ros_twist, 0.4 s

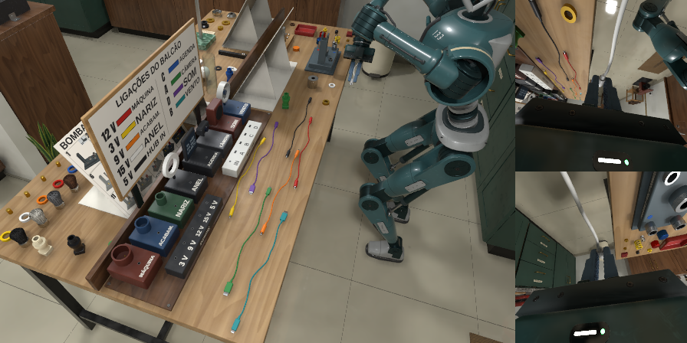R 352 -323 140, 0 -57 -82, 100 0 0, 10. L 354 14 143, 1 60 -80, -100 1 0, 10. Base. Camera 318 1264 886, 22 -64 -73, -95 -33 0

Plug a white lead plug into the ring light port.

right_twist: {linear: {x: 0.000, y: 0.000, z: 0.000}, angular: {x: 0.00, y: 0.00, z: 0.00}}
right_gripper: {position: 0.000}
left_twist: {linear: {x: 0.000, y: 0.000, z: 0.000}, angular: {x: 0.00, y: 0.00, z: 0.00}}
left_gripper: {position: 0.000}
cmd_vel: {linear: {x: -0.056, y: 0.165}, angular: {z: 0.000}}
